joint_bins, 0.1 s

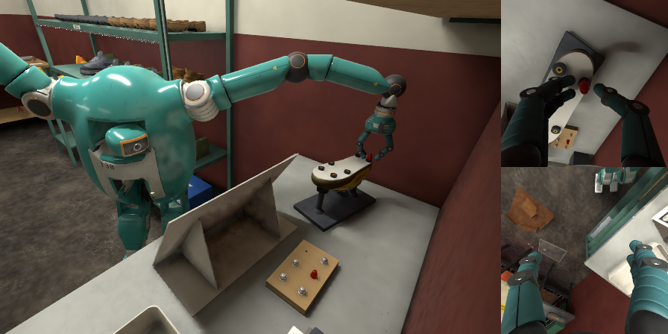R joints -5 147 35 84 -36 101 114, 365 -306 467, 0 0 -100, 0 100 0, 126, tips 0 -75 146, 12 74 147, -12 74 147. L joints 61 118 -105 43 -36 79 -10, 97 829 200, 0 0 -100, 50 87 -1, 27, tips 0 22 145, 12 -21 147, -12 -21 146. Torso joints 478. Base. Camera 850 334 600, -86 8 -51, 7 100 4

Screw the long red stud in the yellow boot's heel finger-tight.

128 128 128 128 128 128 128 255 128 128 128 128 128 128 128 128 128 123 128 131 128 131 127 171 54 128 128 128 128 128 128 128 128 128 128 128 128 128
